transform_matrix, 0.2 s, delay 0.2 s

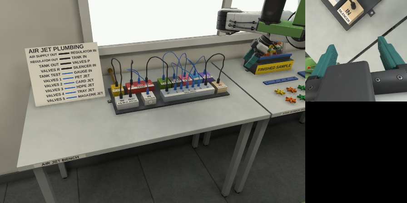R 513 -468 199, 42 12 -90, 27 -96 0, 84. Base. Camera 419 825 755, 37 -73 -57, -88 -47 2
matrix: 0.864 0.272 0.424 0.513 0.243 -0.962 0.121 -0.468 0.441 -0.001 -0.897 0.199; gripper: 0.084
base: 0.000 0.000 0.000

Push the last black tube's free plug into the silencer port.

done
